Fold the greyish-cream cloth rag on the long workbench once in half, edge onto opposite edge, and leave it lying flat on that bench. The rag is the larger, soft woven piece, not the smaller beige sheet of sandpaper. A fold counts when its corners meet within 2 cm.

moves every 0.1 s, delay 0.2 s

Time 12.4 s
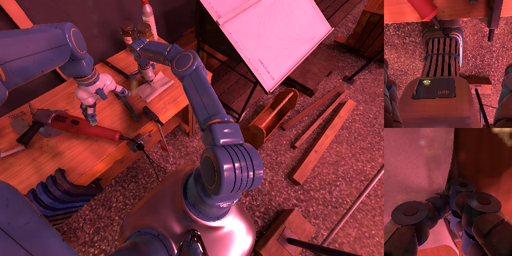C562 R439668414492599511442486581000t500493616i516508620m484508620e497596355 L430608330500600500571500570115t500572616i515429617m485429617e442527258

R499497501t500501499i499500500m501500500
R497493502t500487503i499513503m501513503
R496489502t500471502i499524500m501527500
R497485502t500467500i499530498m501529498
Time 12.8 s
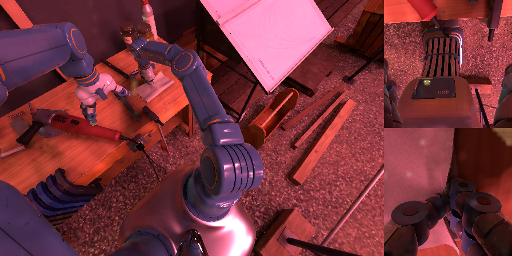C562 R439667414492599511442486581000t500493616i516508620m484509620e496595354 L430608330500600500571500570115t500572616i515429617m485429617e442527258

R499478502t500476499
R501471500t500486497i500517497
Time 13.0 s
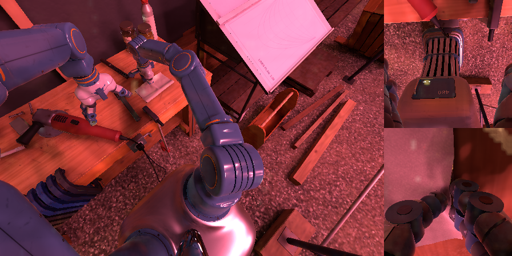C562 R438664415492599511442486581019t500478618i515518622m485521621e495594354 L431608330500600500571500570115t500572616i515429617m485429617e442527258

R504463496t500493498i500511498m500509498
R507459493
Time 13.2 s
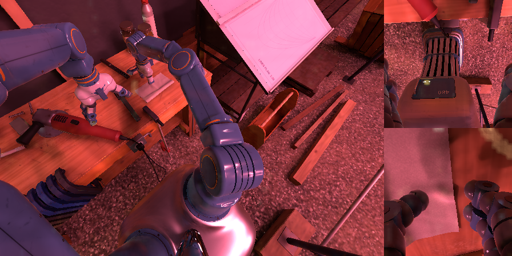C562 R438659415492599511442486581047t500463617i515532619m485534619e496591354 L431608330500600500571500570115t500572616i515429617m485429617e442527258

R510458491t500498500
R511461489
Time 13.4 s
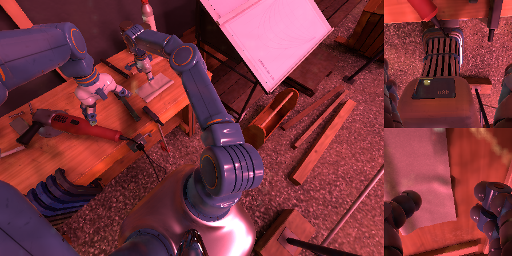C562 R439651414492599511442486580056t500459616i515538618m485538618e499585355 L431608330500600500571500570115t500572616i515429617m485429617e442527258

R511469490
R509478492
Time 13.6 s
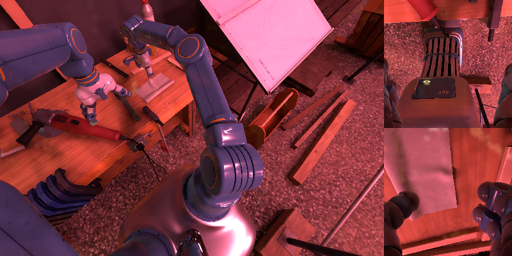C562 R441642412492599512442486580059t500458616i515540618m485540617e504578355 L430608330500600500571500570115t500572616i515429617m485429617e442527258

R505488495
hold
